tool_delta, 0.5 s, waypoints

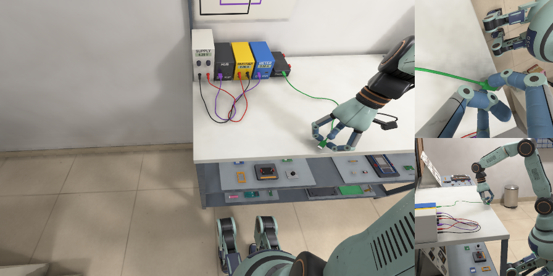R 360 431 265, -22 96 -19, -72 -29 -63, 24, tips 0 28 98, 15 7 132, -15 6 132. Base. Camera 451, 0 84 55, 100 0 0

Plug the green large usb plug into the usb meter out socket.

R412565503497482553485t500500500i495499498m504500497
